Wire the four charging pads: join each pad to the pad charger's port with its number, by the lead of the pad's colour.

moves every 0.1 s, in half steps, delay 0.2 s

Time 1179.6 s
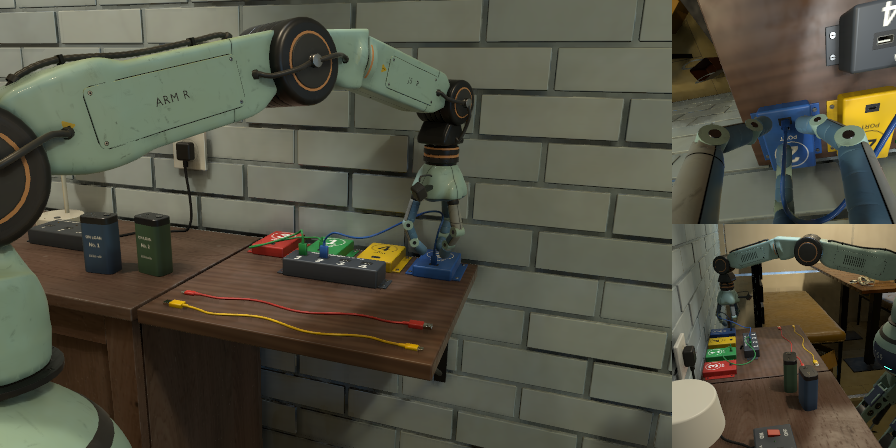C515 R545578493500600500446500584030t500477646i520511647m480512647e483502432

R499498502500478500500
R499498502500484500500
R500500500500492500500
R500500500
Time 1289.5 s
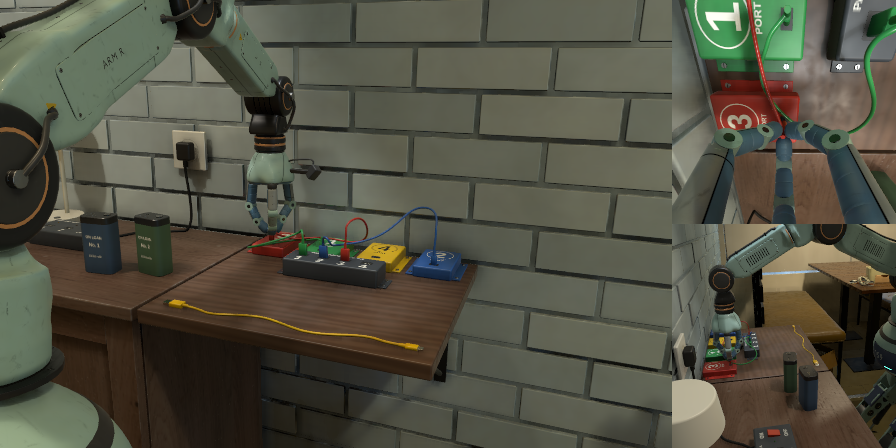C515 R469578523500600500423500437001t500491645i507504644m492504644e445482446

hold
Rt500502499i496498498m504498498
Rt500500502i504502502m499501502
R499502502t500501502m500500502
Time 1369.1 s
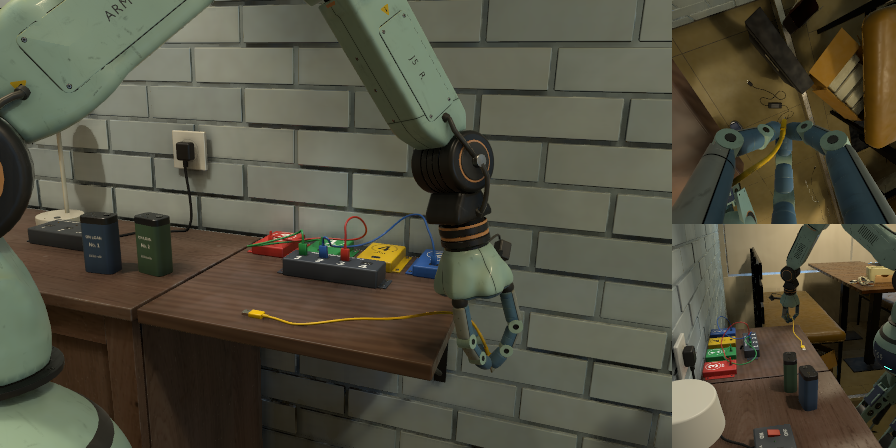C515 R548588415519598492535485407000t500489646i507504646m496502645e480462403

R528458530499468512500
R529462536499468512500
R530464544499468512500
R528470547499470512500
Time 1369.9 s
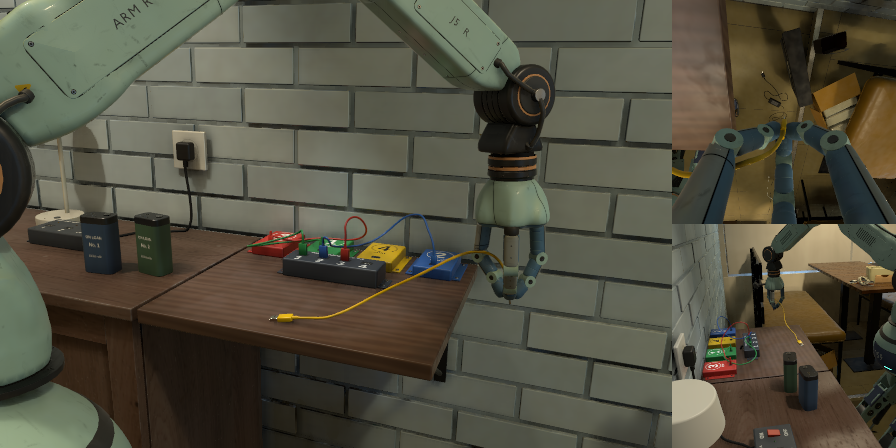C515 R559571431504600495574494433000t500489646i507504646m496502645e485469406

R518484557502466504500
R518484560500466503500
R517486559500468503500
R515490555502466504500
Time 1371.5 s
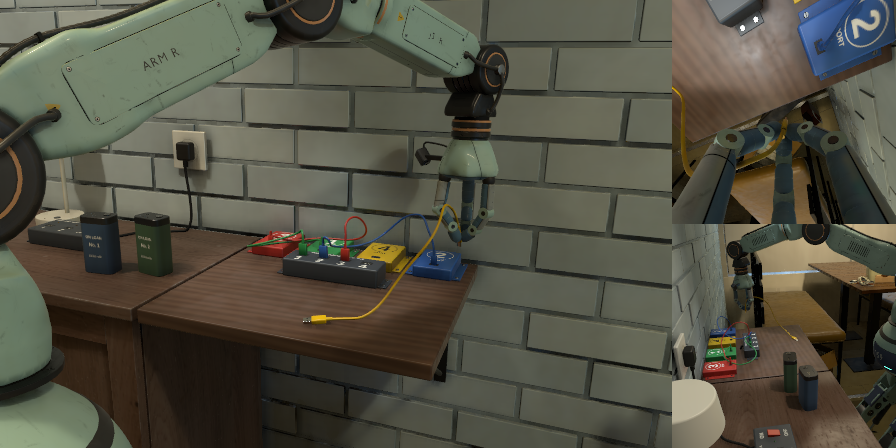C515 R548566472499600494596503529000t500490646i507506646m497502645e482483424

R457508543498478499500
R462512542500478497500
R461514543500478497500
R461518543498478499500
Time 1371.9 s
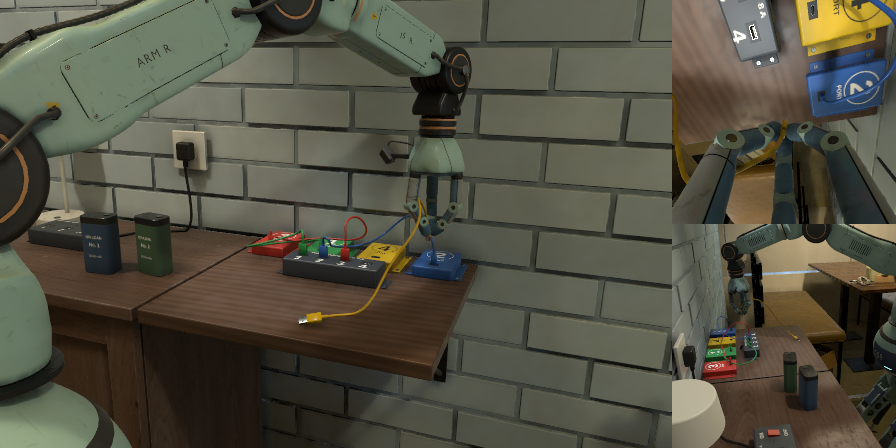C515 R538567482500600493589503546000t500490646i507506646m497502645e477482429

R465520539498480499500
R469518532500482497500
R476512527500486497500
R483508520500490500500
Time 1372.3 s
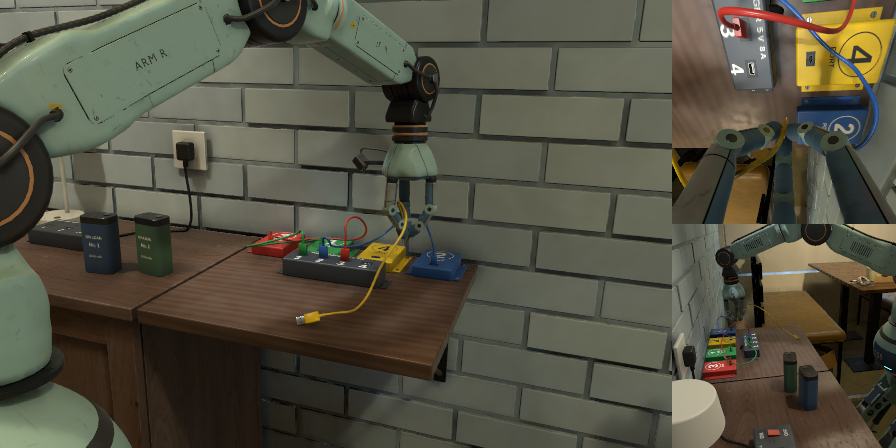C515 R530571491503600492580503560000t500490646i507506646m497502645e472484434

hold
R499502502
R498500499
hold
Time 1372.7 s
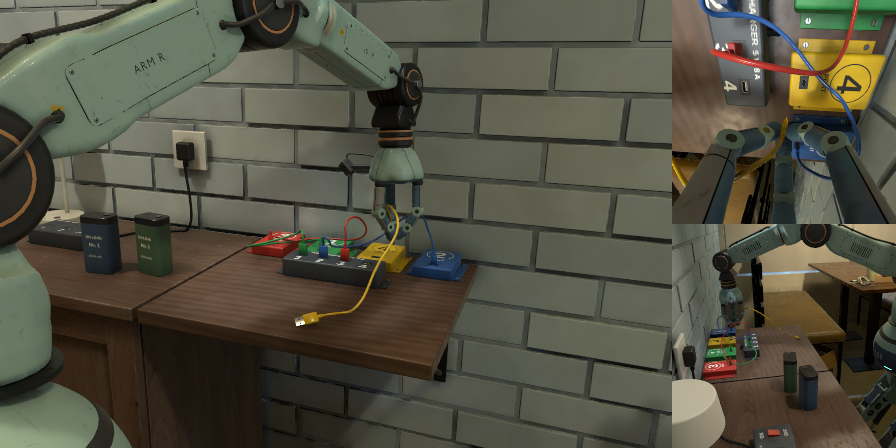C515 R527572494504600492576502565000t500490646i507506646m497502645e471485435

hold
hold
hold
R499506502498500499500
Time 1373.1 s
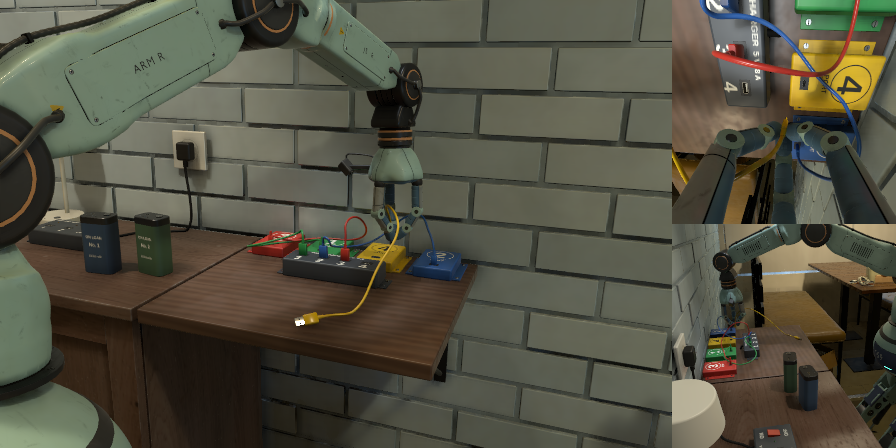C515 R527572494504600492576502565000t500490646i507506646m497502645e471485435

R496512505497498498500
R493518510498496496500
R488522513498496496500
R485518517497496498500
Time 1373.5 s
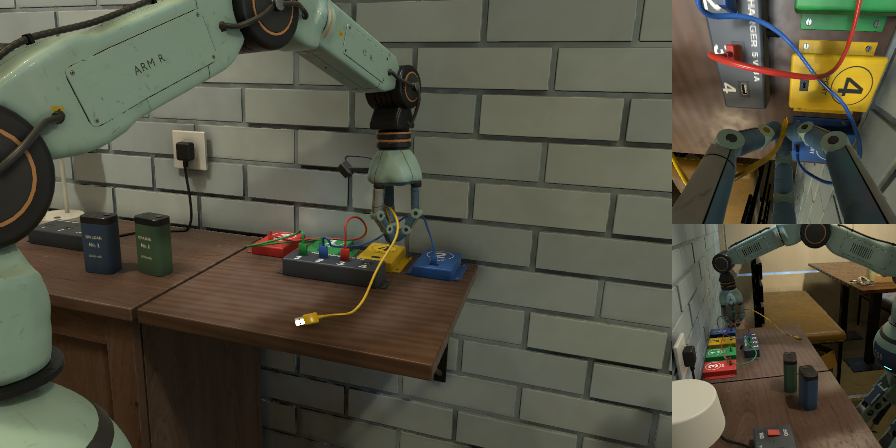C515 R527574495505599491576502565000t500490646i507506646m497502645e471486436

R486512519
R486510519
R487508518
R490504517
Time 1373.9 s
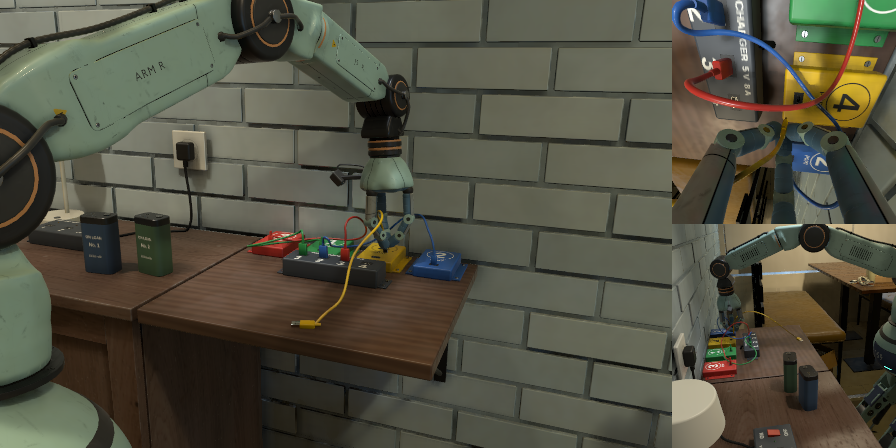C515 R524577498507599489574502567000t500490646i507506646m497502645e469490439

R493502513
hold
R499500502
hold
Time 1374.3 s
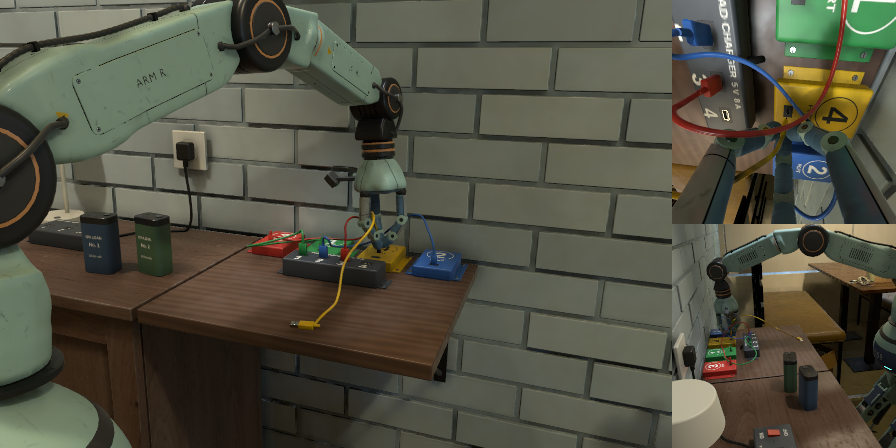C515 R522578502507599489574502567000t500490646i507506646m497502645e469492440

hold
R499502502
R498506503
R498508503
R498506503
hold
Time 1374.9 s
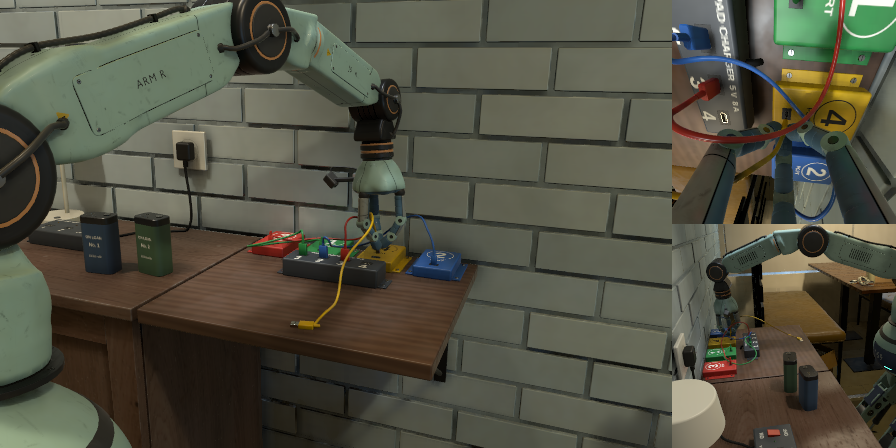C515 R521579502507599489574502567000t500490646i507506646m497502645e469493441

hold
R498500499
hold
R500500500
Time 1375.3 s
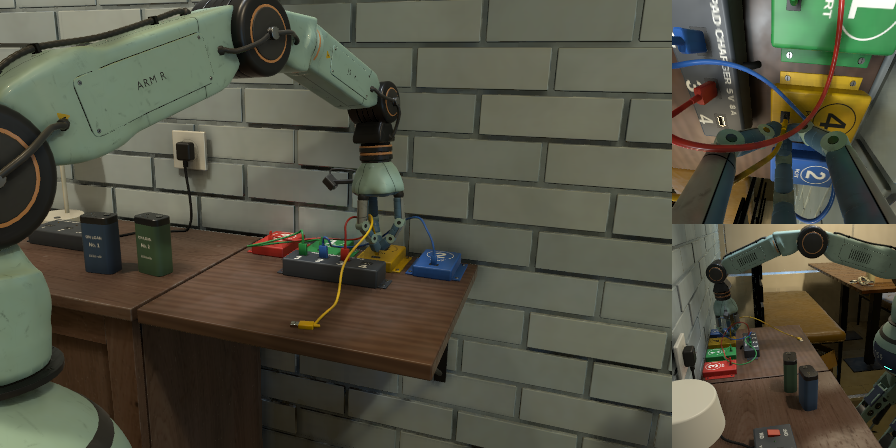C515 R521580502507599489574502567000t500490646i507506646m497502645e469493441

hold
R500502500
R500506500
hold
hold
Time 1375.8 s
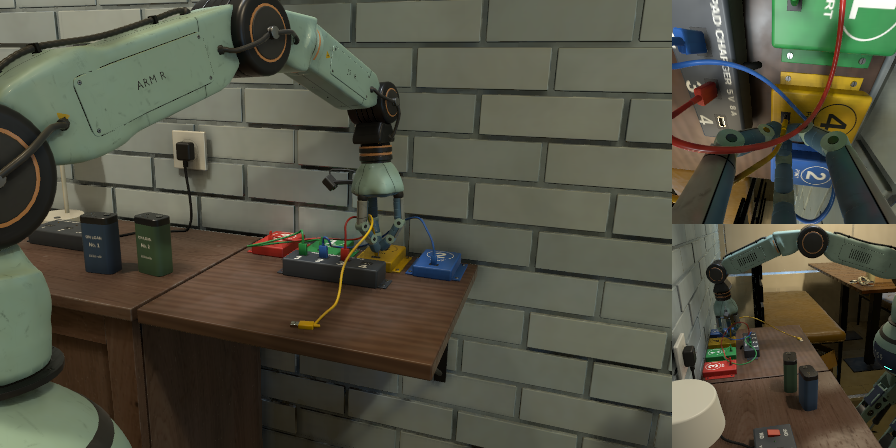C515 R521580502507599489574502567000t500490646i506506646m497502645e469493441

Rt500504498i496496498m503499499
hold
R497502500
Ri495495497m503498498
hold
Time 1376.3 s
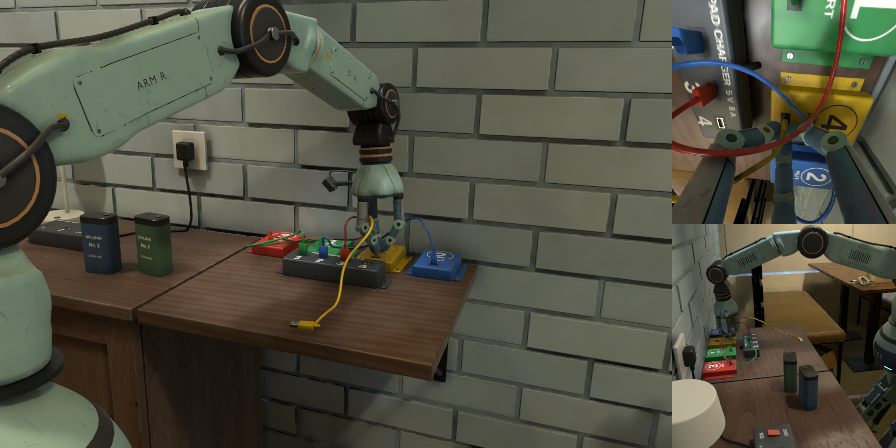C515 R521580502507599489574502567000t500489646i507506646m497502645e469493441

hold
R497500500
hold
hold
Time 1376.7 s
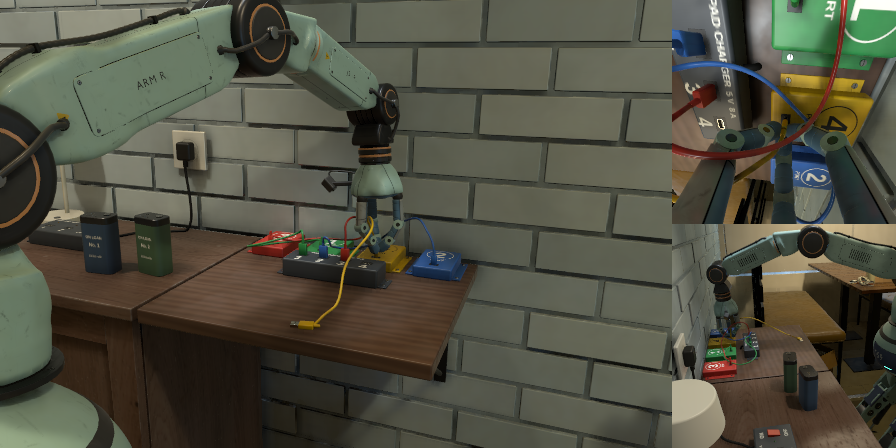C515 R520581502507599489574502567000t500489647i506506646m497502645e468493441

hold
R500500500502500501500
R500498500504498505500
R500500500503498510500
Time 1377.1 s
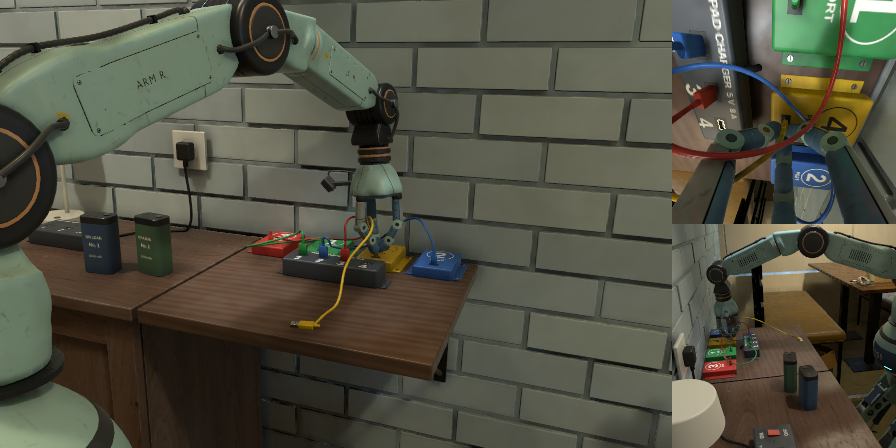C515 R520581502507599490574502567000t500489647i506506646m497502645e468493441

R503500500505498514500
R504500498505496514500
R504500498505496514500
hold
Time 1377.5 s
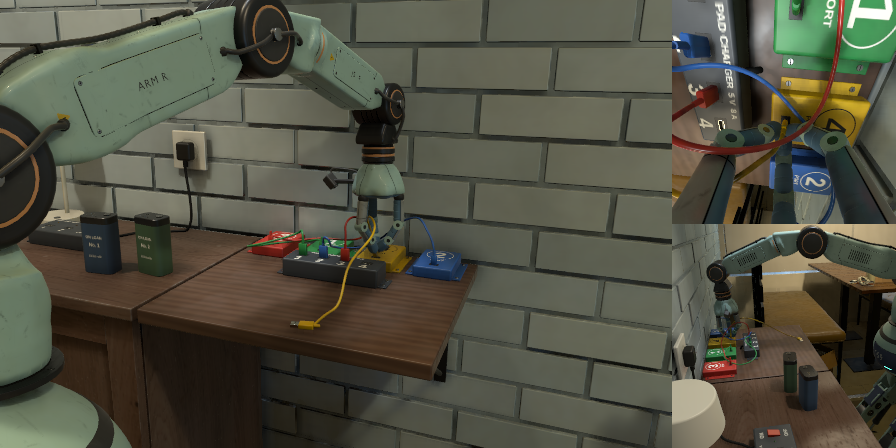C515 R520580502499600493573505568000t500489647i506506646m497502645e471494440

hold
hold
R503500500
R506500499
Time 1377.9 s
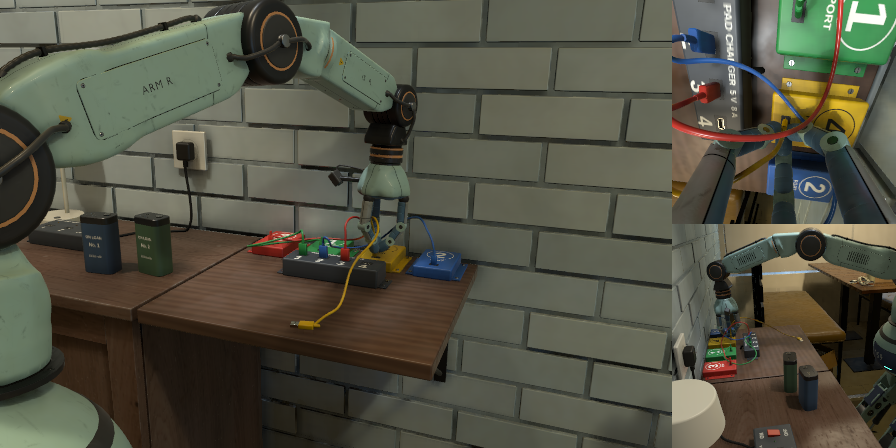C515 R520580502495600494572508569000t500489647i506506646m497502645e472496439

hold
hold
R500500500
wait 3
R498500499
R500502497
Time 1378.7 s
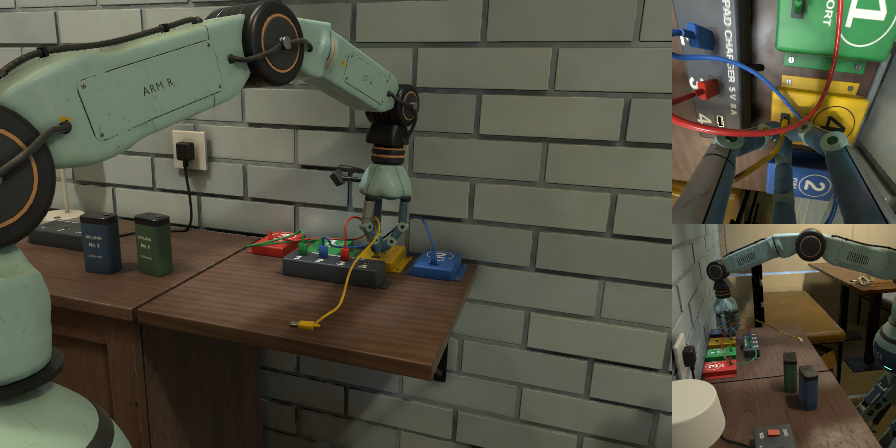C515 R521580502495600495572507569000t500489647i506506646m497502645e473496439

hold
R500502500
Rt500505498i495495497m504498498
hold
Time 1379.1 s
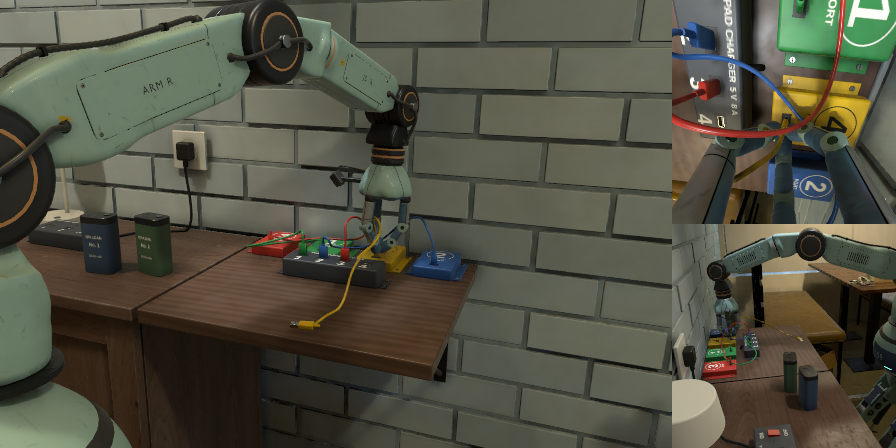C515 R521581502495600495572507569000t500489647i506506646m497501645e473496439

hold
R499502502i494495497
hold
R499502502
